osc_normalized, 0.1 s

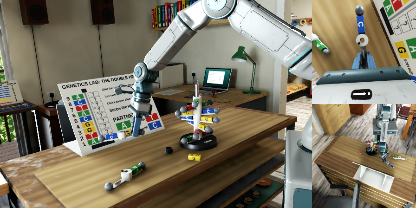R 679 -15 82, 20 17 -97, 69 -72 1, 17. Camera 182 803 401, 43 -88 -22, -90 -43 -6

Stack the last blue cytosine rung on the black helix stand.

[-0.104, -0.037, 0.113, 0.000, -0.001, -0.214, 1.00]
